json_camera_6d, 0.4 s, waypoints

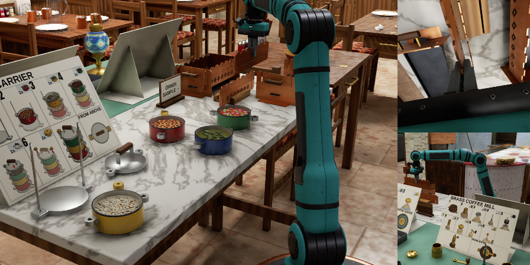R 209 -307 1949, 0 93 38, -85 -20 49, 3. Camera 621, 0 -93 -38
{"arm": {"position": [0.209, -0.307, 1.949], "rotation": [-0.532, 0.317, -0.785, -0.847, -0.204, 0.491], "gripper": 0.003}}

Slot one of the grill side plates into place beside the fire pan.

{"arm": {"position": [0.313, -0.329, 1.982], "rotation": [-0.564, 0.311, -0.765, -0.826, -0.211, 0.523], "gripper": 0.000}}
